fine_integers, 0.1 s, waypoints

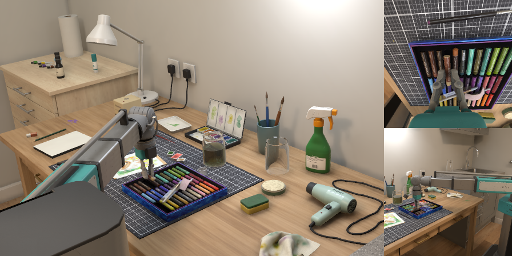R 499 -583 60, 0 0 -100, 0 -100 0, 10. Camera -814 168 826, 75 -54 -38, -61 -79 -7
49887,-58338,5994,-31398,-11,11,981

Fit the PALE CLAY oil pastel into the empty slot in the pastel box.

49890,-58336,5194,-31402,-95,9,17
